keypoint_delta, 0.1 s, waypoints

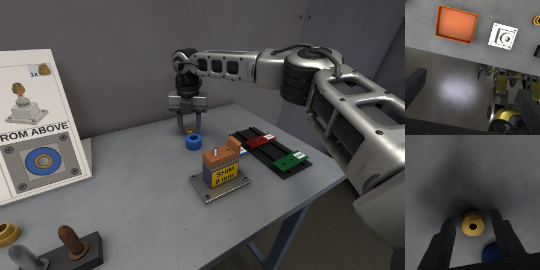R -42 299 497, 0 100 0, 100 0 -9, 44. L -452 -30 -44, 0 100 0, 87 0 49, 110. Base. Head -29 33. Camera 318, 0 54 84, 100 0 0

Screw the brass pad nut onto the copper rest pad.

R499502500502501499502500499 L500500500 B500500499 E504500
